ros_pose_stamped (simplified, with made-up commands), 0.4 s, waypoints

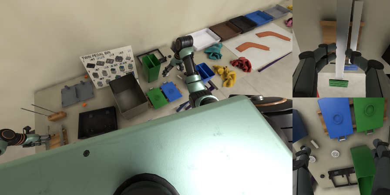R 517 -341 242, 0 0 -100, 0 100 0, 126, tips 0 -75 146, 12 74 147, -12 74 147. L 310 638 102, 0 0 -100, 15 -99 0, 16, tips 0 16 145, 12 -17 146, -12 -17 147. Base. Camera 110 -15 831, 40 -12 -91, -27 -96 0
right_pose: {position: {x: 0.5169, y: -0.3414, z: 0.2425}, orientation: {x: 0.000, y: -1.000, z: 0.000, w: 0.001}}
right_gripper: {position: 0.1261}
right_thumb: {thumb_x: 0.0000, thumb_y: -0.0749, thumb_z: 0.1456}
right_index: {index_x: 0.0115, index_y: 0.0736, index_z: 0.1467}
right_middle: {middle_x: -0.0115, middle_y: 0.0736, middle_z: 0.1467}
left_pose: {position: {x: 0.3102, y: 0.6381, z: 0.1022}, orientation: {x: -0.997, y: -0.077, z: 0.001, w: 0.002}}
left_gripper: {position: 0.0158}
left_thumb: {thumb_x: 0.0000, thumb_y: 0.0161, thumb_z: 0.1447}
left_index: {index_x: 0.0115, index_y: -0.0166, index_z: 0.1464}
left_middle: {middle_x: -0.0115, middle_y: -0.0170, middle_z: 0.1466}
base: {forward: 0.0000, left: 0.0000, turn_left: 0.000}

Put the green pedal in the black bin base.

right_pose: {position: {x: 0.5175, y: -0.3414, z: 0.2422}, orientation: {x: 0.000, y: -1.000, z: 0.000, w: 0.001}}
left_pose: {position: {x: 0.3345, y: 0.4783, z: 0.1017}, orientation: {x: -1.000, y: -0.012, z: 0.000, w: -0.001}}
left_gripper: {position: 0.0013}
left_thumb: {thumb_x: 0.0000, thumb_y: -0.0057, thumb_z: 0.1339}
left_index: {index_x: 0.0115, index_y: 0.0010, index_z: 0.1389}
left_middle: {middle_x: -0.0115, middle_y: 0.0008, middle_z: 0.1392}
base: {forward: 0.0000, left: -0.0002, turn_left: 0.000}
